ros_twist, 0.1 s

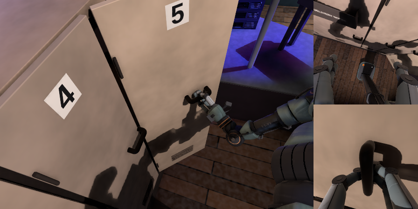R 339 -583 1153, 81 -54 23, 17 -16 -97, 0, tips 0 -3 143, 12 3 143, -12 1 144. L 299 328 1477, 39 -6 -92, 21 -96 16, 126, tips 0 75 145, 12 -74 147, -12 -74 147. Camera 257 -73 1830, 29 -49 -82, -93 -34 -12

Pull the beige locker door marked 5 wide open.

right_twist: {linear: {x: -0.102, y: 0.135, z: 0.006}, angular: {x: -0.03, y: 0.09, z: -0.24}}
right_gripper: {position: 0.000}
right_thumb: {thumb_x: 0.000, thumb_y: 0.000, thumb_z: 0.000}
right_index: {index_x: 0.000, index_y: 0.000, index_z: 0.000}
right_middle: {middle_x: 0.000, middle_y: 0.000, middle_z: 0.000}
left_twist: {linear: {x: -0.004, y: 0.005, z: 0.000}, angular: {x: 0.00, y: 0.00, z: 0.00}}
left_gripper: {position: 0.126}
left_thumb: {thumb_x: 0.000, thumb_y: 0.000, thumb_z: 0.000}
left_index: {index_x: 0.000, index_y: 0.000, index_z: 0.000}
left_middle: {middle_x: 0.000, middle_y: 0.000, middle_z: 0.000}
